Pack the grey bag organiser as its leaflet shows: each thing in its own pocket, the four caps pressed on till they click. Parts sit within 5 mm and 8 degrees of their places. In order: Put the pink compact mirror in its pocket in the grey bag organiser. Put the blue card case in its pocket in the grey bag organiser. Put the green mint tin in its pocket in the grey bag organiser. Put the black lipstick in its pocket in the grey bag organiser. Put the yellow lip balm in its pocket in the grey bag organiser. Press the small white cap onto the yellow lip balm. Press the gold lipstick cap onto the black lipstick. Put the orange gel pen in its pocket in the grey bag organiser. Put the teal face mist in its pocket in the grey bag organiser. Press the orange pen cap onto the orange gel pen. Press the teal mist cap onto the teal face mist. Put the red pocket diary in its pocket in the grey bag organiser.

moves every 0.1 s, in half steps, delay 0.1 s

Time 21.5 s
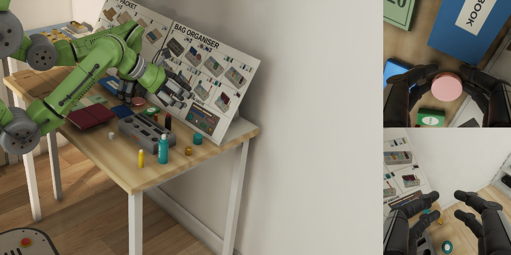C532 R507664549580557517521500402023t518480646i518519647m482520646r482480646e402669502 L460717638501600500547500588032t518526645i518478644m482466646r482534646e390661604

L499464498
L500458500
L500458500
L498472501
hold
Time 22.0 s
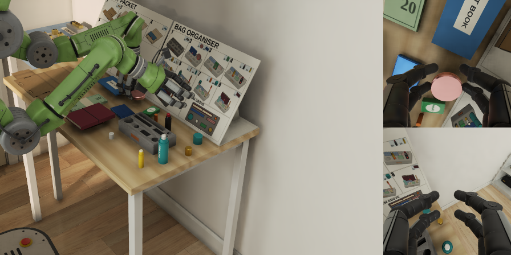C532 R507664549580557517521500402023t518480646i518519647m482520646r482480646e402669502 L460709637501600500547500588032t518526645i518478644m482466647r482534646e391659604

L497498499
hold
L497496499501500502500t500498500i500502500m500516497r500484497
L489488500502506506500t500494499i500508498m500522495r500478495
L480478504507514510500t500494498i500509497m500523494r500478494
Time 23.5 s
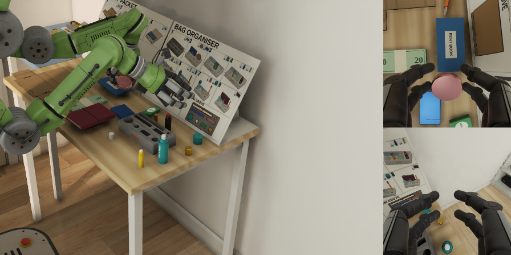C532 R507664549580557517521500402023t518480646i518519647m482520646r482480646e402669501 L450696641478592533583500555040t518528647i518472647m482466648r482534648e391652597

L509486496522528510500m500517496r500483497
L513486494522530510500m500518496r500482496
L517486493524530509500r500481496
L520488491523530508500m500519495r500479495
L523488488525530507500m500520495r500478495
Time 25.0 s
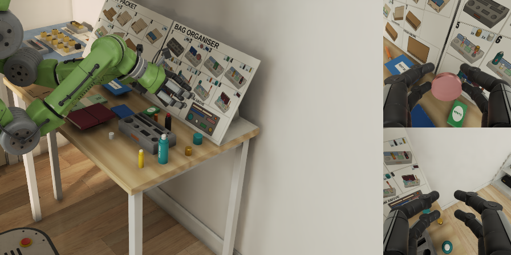C532 R507664549580557517521500402023t518480646i518519647m482520646r482480646e402669502 L474688626518547586598500479040t518528647i518472647m482466647r482533647e386662578

L538498442523530492500m500530490r500469490
L536500437522530491500m500531490
L536500432521532489500m500532489r500468489
L533502425523532488500m500533489r500467489
L530504422523530488500m500534488r500466488
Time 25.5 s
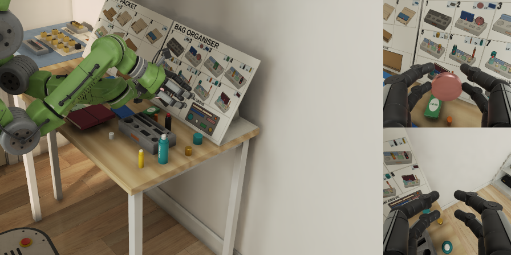C532 R507664549580557517521500402023t518480646i518519647m482520646r482480646e402669502 L485687610545527585589499454040t518528647i518472647m482467647r482533647e382666573

L526506417520530487500m500535488r500465488
L524506414520530485500r500464487
L518506410519530483500m500536487
L511508408517530484500m500537486r500463486
L489518409512522488500m500538486r500462486
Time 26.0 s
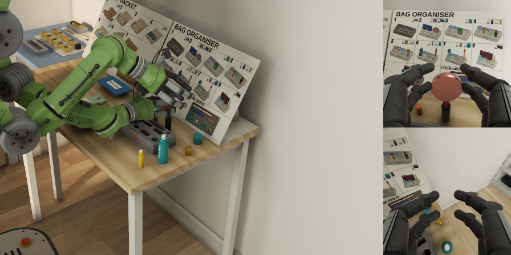C532 R507664549580557517521500402023t518480646i518519647m482520646r482480646e402669502 L492689587568505573574500432040t518528647i518472647m482467647r482533647e379670568

L473524416508514492500
L469532437m500539485r500461485
L475534463m500540485r500460485
L487522484m500541484r500460484
Lr500459484
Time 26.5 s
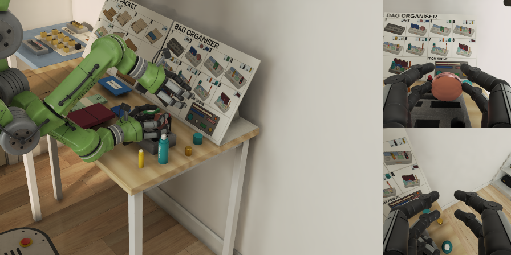C532 R507664549580557517521500402023t518480646i518519647m482520646r482480646e402669502 L487696570574498567567500426040t518528647i518472647m482467647r482533647e376672563

hold
hold
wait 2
L497500503498500501500
L499502507496500502500
hold
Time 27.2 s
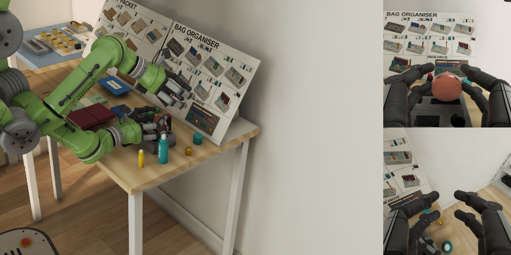C532 R507664549580557517521500402023t518480646i518519647m482520646r482480646e402669502 L487697570574499567567500426040t518528647i518472647m482467647r482533647e376672562

L499500503
L498504501
L497510499
L497514499
L498514501
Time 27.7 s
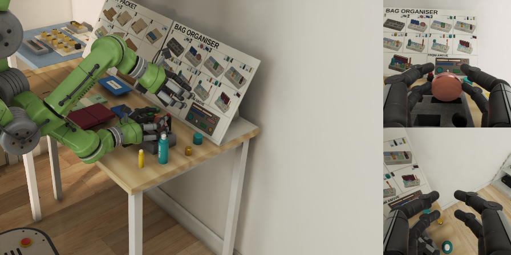C532 R507664549580557517521500402023t518480646i518519647m482520646r482480646e402669502 L487698571574500567567499426040t518528647i518472647m482467647r482533647e377672563

hold
hold
hold
hold
L497506499
L497514499t500504500i500496500m500538485r500462485
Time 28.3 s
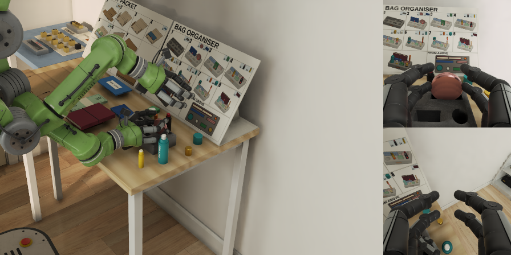C532 R507664549580557517521500402023t518480646i518519647m482520646r482480646e402669502 L487700571574500567567499426040t518528647i518472647m482467647r482533647e377672562

L498514501t500509500i500491500m500533488r500467488
L498508501t500513500i500487500m500528490r500472490
Lm500527490r500474490
Lm500525491r500475491
Lm500524492r500476492
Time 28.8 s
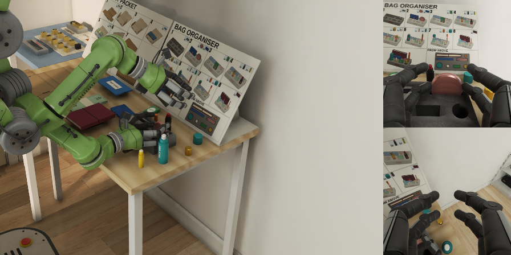C532 R507664549580557517521500402023t518480646i518519647m482520646r482480646e402669502 L488703571574500567567499426063t518540647i518461647m482467646r482533646e379672562

Lm500522493r500478493
Lm500521494r500479494
Lm500519495r500480495
Lm500518495r500482495
L498496501m500516496r500483496
Lm500515497r500485497
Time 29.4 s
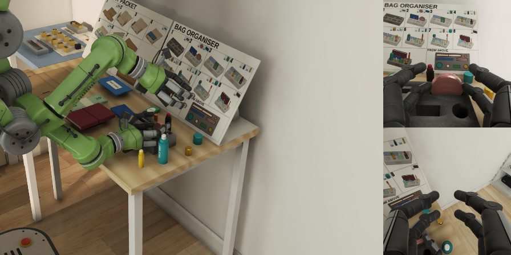C532 R507664549580557517521500402023t518480646i518519647m482520646r482480646e402669502 L488703571574500567567499426067t518542647i518459647m482467645r482534645e379672562

Lm500514497r500486497
Lm500512498r500487498
Lm500511498r500489498
Lm500509499r500490499
L496496500m500508499r500492499
L496494500m500507499r500493499
L498496501m500505500r500494499
Lm500504500r500496500
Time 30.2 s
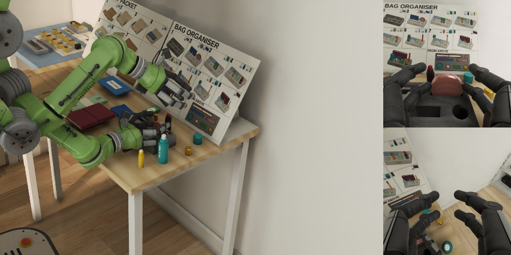C532 R507664549580557517521500402023t518480646i518519647m482520646r482480646e402669502 L487702571574500567567499426067t518542647i518459647m482466646r482534646e378672562

Lm500503500r500497500
Lm500502500r500499500
Lm500501500r500499500
Lm500499500r500501500
Lm500498500r500502500
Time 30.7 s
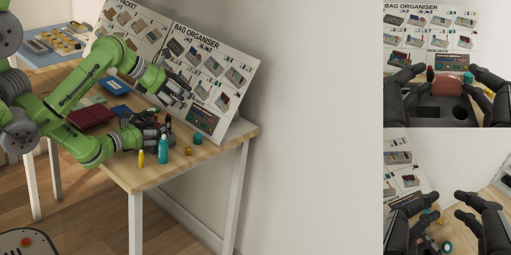C532 R507664549580557517521500402023t518480646i518519647m482520646r482480646e402669502 L488702571574500567567499426067t518542647i518459647m482465646r482535646e378672562

Lm500495500r500505500
Lm500494500r500506500
hold
hold
hold
hold
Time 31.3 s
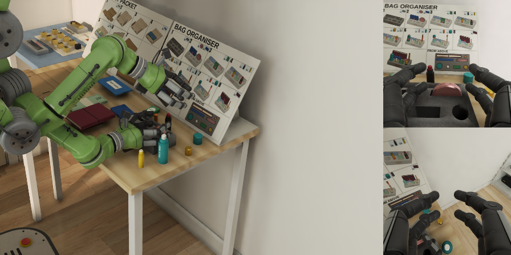C532 R507664549580557517521500402023t518480646i518519647m482520646r482480646e402669502 L488702571574500567567499426067t518542647i518459647m482459646r482541646e378672562

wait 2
L497478499
L493462505499502503500t500502500i500497500m500497500r500503500
L478462529492504508500t500508500i500492500m500491500r500509500
L462474558488508514500t500513500i500487500m500486500r500514500
L449482578483510520500t500513500i500487500m500487500r500513500
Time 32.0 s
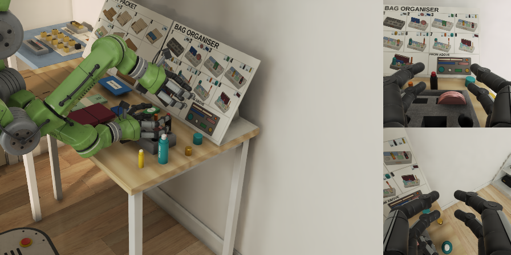C532 R507664549580557517521500402023t518480646i518519647m482520646r482480646e402669502 L485696574575506566566499425077t518547647i518454647m482453646r482546646e373673565

L443490585481508526500
L450496580478506529500r500504500
L456500571478504529500
L465502561476502530500
L469504555476500530500
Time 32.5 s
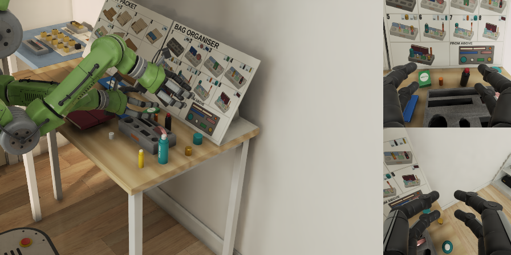C532 R507664549580557517521500402023t518480646i518519647m482520646r482480646e402669502 L473696594574536556560500420098t518557647i518443647m482443646r482557646e352674578

L473502549477500532500
L474504546477502532500
L477504543477502532500
L478506540477500532500
L481504536477500532500
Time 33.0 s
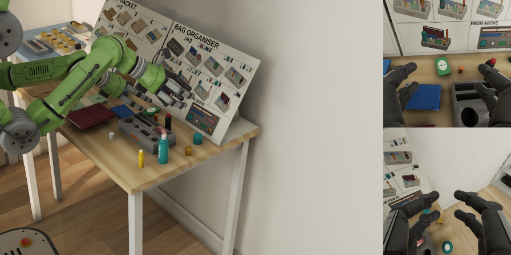C532 R507664549580557517521500402023t518480646i518519647m482520646r482480646e402669502 L466698606561566544559500419098t518557647i518443647m482443646r482557646e351669580

L484506535477500532500
L486506532477500532500
L485508530477500534500
L487508530477500534500
L488510529477500534500
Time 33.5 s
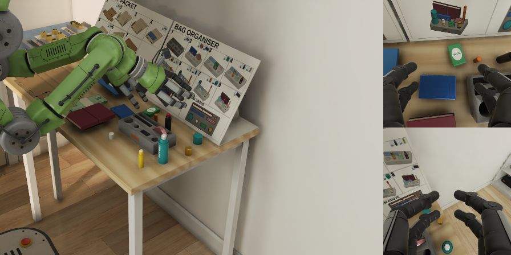C532 R507664549580557517521500402023t518480646i518519647m482520646r482480646e402669502 L461701615538588528559500419098t518557647i518443647m482443646r482557646e362663584

L491510525477500532500
L491512524477500532500
L493512518477500532500
L494512516478500531500
L497512512482500525500
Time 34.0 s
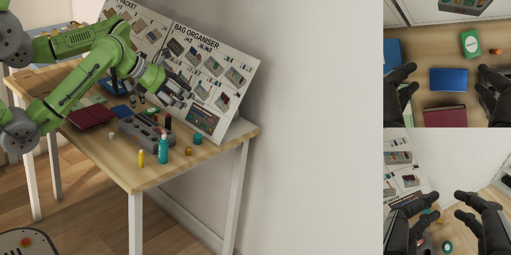C532 R507664549580557517521500402023t518480646i518519647m482520646r482480646e402669502 L459705620511599508558500419098t518557647i518443647m482443646r482557646e377654591

L497512508486500519500
hold
hold
L496498500500500500500
hold
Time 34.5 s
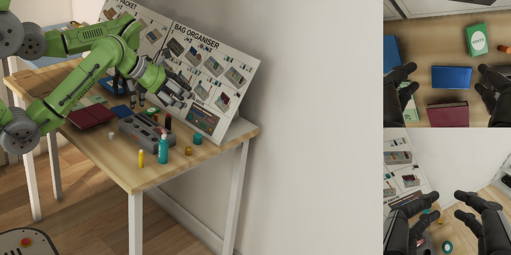C532 R507664549580557517521500402023t518480646i518519647m482520646r482480646e402669501 L458707621500600500558500419098t518557647i518443647m482443646r482557646e386649596

hold
L503518497
L507534495
L506540493
L504534494
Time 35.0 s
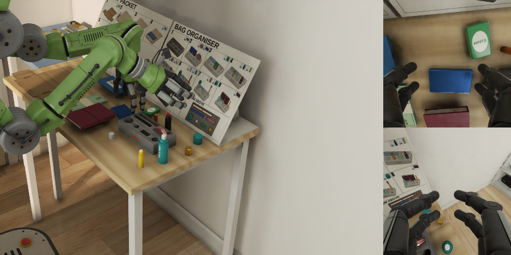C532 R507664549580557517521500402023t518480646i518519647m482520646r482480646e402669502 L459712621499600500558500419098t518557647i518443647m482443646r482557646e387650596

L500528496
L500518496501500497500t500496500i500503500m500503500r500497500
L499510498t500494500i500505500m500505500r500495500
L499506498m500506500r500495500
Li500505500m500506500r500494500
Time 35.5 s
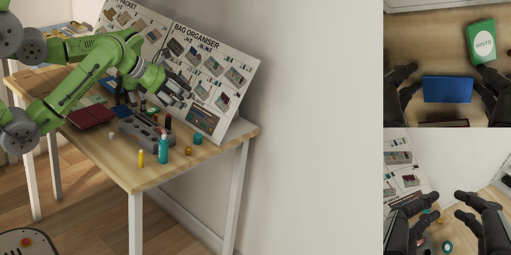C532 R507664549580557517521500402023t518480646i518519647m482520646r482480646e402669501 L460717620500600500558500419091t518553647i518446647m482446646r482554646e387653595

Li500505500m500501500r500494500
Lt500499499i500505500r500499500
Lt500498499
Lt500497500
Lt500500501i500504501m500505501r500495501
Lt500494501i500512501m500513501r500486501
Lt500489500i500521499m500521500r500478500
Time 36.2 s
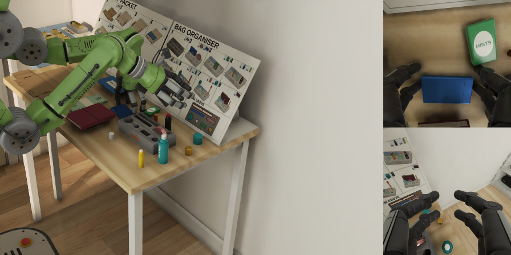C532 R507664549580557517521500402023t518480646i518519647m482520646r482480646e402669502 L460717620500600500558500419083t518549647i518451647m482448647r482553646e387653595

Lt500487499i500522498m500524499r500475499
hold
L497496499t500508500i500486501m500504500r500496500
L497488499m500505500r500495500
L497474499r500494500
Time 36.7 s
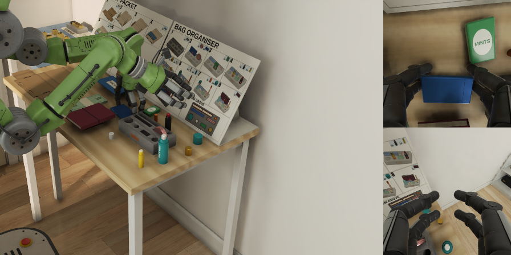C532 R507664549580557517521500402023t518480646i518519647m482520646r482480646e402669502 L460717620500600500558500419063t518542647i518463647m482448647r482552646e387653595

L497464499m500507500r500492500
L497458499m500508500r500491500
L500460500m500509500r500491500
L500472500m500510500r500490500
Lm500511500r500489501
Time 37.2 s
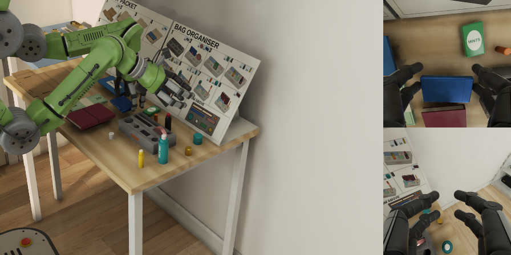C532 R507664549580557517521500402023t518480646i518519647m482520646r482480646e402669501 L460708620500600500558500419078t518547647i518453647m482448646r482552646e386650595

Lr500488501
Lm500512500
L497496499m500513500r500487500
L498486496506498493500m500514500r500486500
L499474492513498486500m500515500r500485500
L500466485518498477500m500515499r500484499
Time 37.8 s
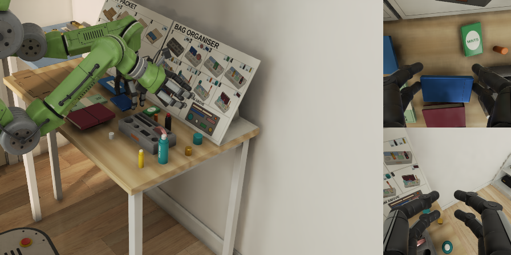C532 R507664549580557517521500402023t518480646i518519647m482520646r482480646e402669502 L460707620502600502559500419078t518547647i518453647m482448646r482552647e386650595

L502464480523498473500m500516499
L504468474524498470500m500517499r500483499
L506470473524498470500m500518499r500482499
L507474471524498470500m500518499
L508476468526498469500m500519499r500481499
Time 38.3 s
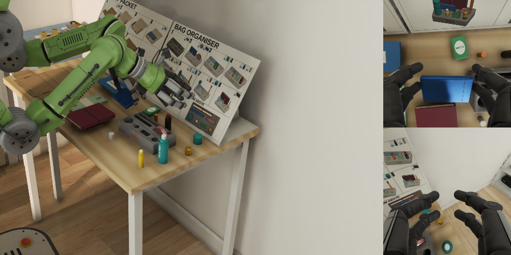C532 R507664549580557517521500402023t518480646i518519647m482520646r482480646e402669502 L462698615525594521561502420078t518547647i518453647m482449646r482551646e372656587

L507478466526498469500m500520499r500480499
L508480464524498470500m500521499
L508482464524498470500r500479499
L508486464526498469500m500522499r500478499
L511488465526498469500m500523499r500477499
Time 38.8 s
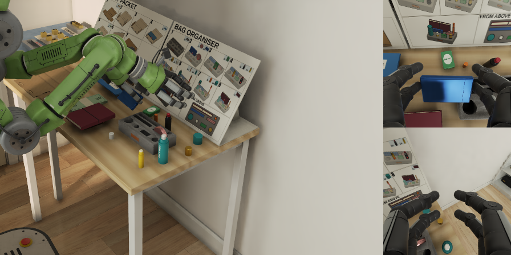C532 R507664549580557517521500402023t518480646i518519647m482520646r482480646e402669502 L465692607548577542563503422078t518547647i518453647m482449646r482551646e360663581

L511490465524498470500m500524499
L509494466524498470500r500476499
L508496464526498469500m500525499r500475498
L509498466526498469500m500526499
L507502466526498469500r500474498
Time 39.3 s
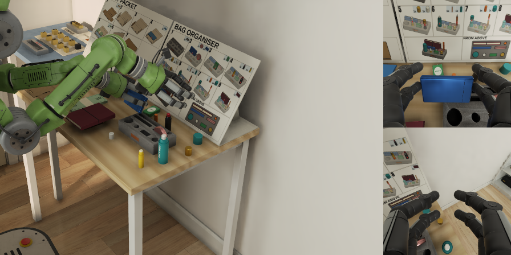C532 R507664549580557517521500402023t518480646i518519647m482520646r482480646e402669502 L469689598564550558565503424078t518547647i518453647m482449646r482551646e354669578

L506508469526498469500m500527499r500473498
L507512471526498469500m500527498
L506516473524498470500m500528498r500472498
L503520477524498470500m500529498
L501524482520498476500m500529497r500471497
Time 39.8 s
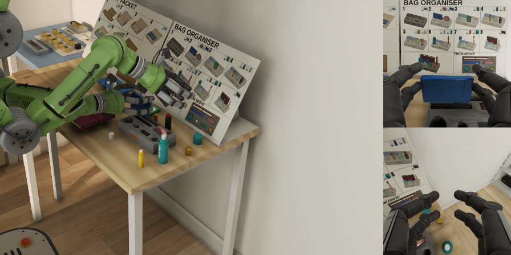C532 R507664549580557517521500402023t518480646i518519647m482520646r482480646e402669502 L471691590572517567568502427078t518547647i518453647m482449646r482551646e354675576

L500522489513500484500m500530497r500470497
L498514494507500491500r500469497
L497504499m500531497
L498498501500500500500r500468497
Lm500532496r500467496
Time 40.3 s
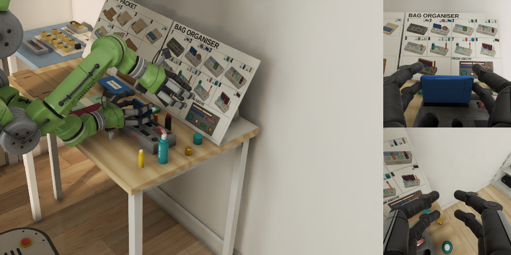C532 R507664549580557517521500402023t518480646i518519647m482520646r482480646e402669502 L472695588573500569569501427078t518547647i518453647m482449646r482551646e357677574

Lm500533496
Lr500466496
L498500501m500534496
L498502501497500503500r500465496
L498504501m500535495r500464495
L498508501499502503500m500536495
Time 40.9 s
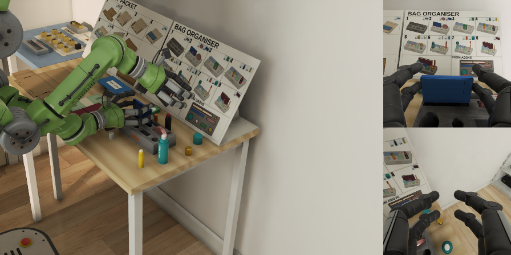C532 R507664549580557517521500402023t518480646i518519647m482520646r482480646e402669502 L472695588573502569569501427078t518547647i518453647m482449646r482551646e357677574

L498512501r500463495
L498514501m500537495
L497512499m500537494r500462495
Lm500538494r500462494
Lr500461494
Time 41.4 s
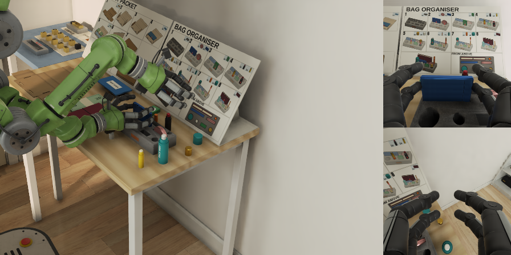C532 R507664549580557517521500402023t518480646i518519647m482520646r482480646e402669502 L472699588573503568568502427078t518547647i518453647m482449646r482551646e357677574

Lm500539494
Lr500460494
L498504501m500540493r500460493
L498518501r500459493
L498524501t500506500i500493500m500535496r500464496
L499518498t500511500i500488500m500530499r500469499
Lm500528499r500471499
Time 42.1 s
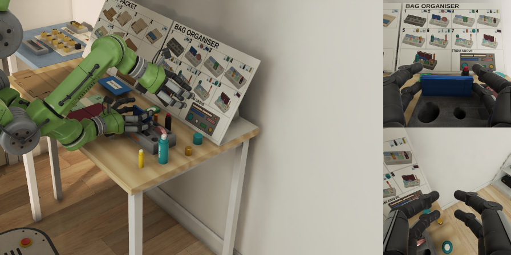C532 R507664549580557517521500402023t518480646i518519647m482520646r482480646e402669502 L472702588573503568568502427081t518549647i518452647m482449646r482551646e358678574

L497502499m500527500r500472500
Lm500526500r500474500
Lm500525500r500475500
L498498501m500524500r500477500
Lm500522500r500478500
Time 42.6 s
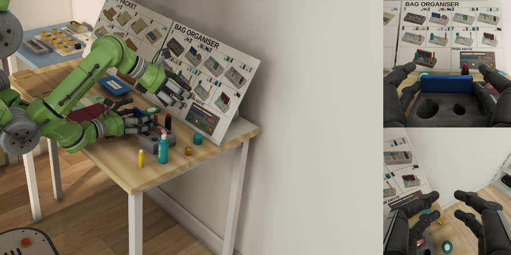C532 R507664549580557517521500402023t518480646i518519647m482520646r482480646e402669502 L472703588573503568568502427100t518558647i518442647m482448648r482551648e358678574

Lm500521500r500480499
L498496501m500519499r500481499
Lm500518499r500482499
L498496501m500517500r500484500
Lm500515500r500485500
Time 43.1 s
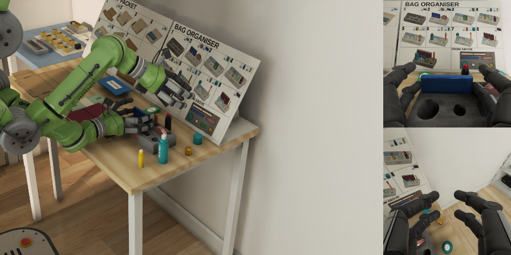C532 R507664549580557517521500402023t518480646i518519647m482520646r482480646e402669502 L472703588573503568568502427101t518558647i518442647m482449648r482551648e358678574

Lm500514500r500487500
Lm500513500r500488500
Lm500511500r500489500
L498496501m500510500r500490500
Lm500508500r500492500
Lm500507500r500493500
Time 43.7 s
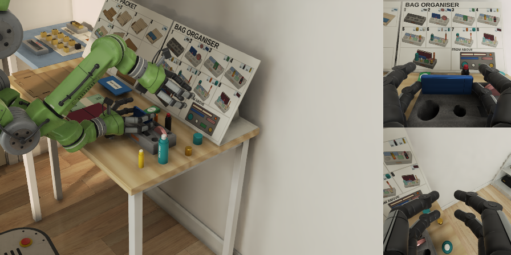C532 R507664549580557517521500402023t518480646i518519647m482520646r482480646e402669502 L472702588573503568568502427101t518558647i518442647m482448648r482552648e358678574

Lm500506500r500494500
Lm500505500r500495500
Lm500503500r500496500
Lm500502500r500497500
Lm500501500r500499500
Lm500500499r500500499
Lm500499500r500501500
Lm500499500r500501500
